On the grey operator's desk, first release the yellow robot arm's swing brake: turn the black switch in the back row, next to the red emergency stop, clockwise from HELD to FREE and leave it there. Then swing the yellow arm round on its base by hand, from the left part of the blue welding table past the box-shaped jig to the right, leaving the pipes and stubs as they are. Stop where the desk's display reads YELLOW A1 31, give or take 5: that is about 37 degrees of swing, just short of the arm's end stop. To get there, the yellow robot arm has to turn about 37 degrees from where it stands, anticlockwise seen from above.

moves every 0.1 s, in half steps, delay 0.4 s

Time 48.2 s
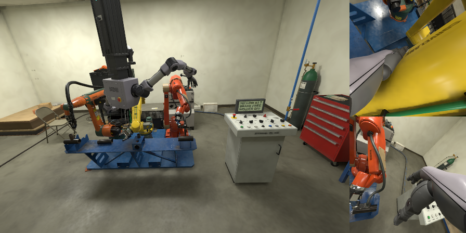C523 R541591659500600500553500585096t515488623i526605624m505606625r484606622l460602603e495520569 L350684761584543534552419473028t556396574i530357597m505350606r480355598l456378585e296645659

L568500508499498502500
L566500510499496502500t500501501m500501500
L565500512m500497496
L564498514501498503500t500500501m500496495
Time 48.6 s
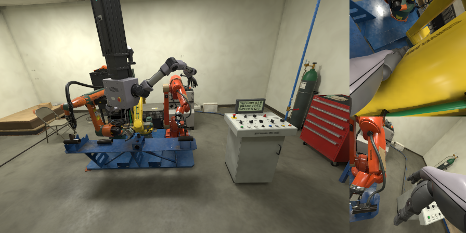C523 R541591659500600500553500585096t515488623i526605624m505606625r484606622l460602603e495520569 L355684762583543537553419474028t556396574i530357597m505350606r480355598l456378585e303648659

L564498514501498503500t499500501
L566498515501498503500t501501501
L567500513501498503500
L568500516499498502500
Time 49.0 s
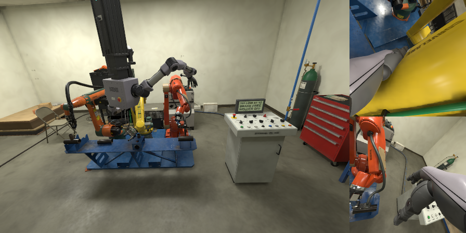C523 R541591659500600500553500585096t515488623i526605624m505606625r484606622l460602603e495520569 L360684763581542540554419477028t555396574i530357597m505351607r480355598l456378585e309650659

L568498516499498502500
L567498517501498503500
L568498518501498503500
L566496519
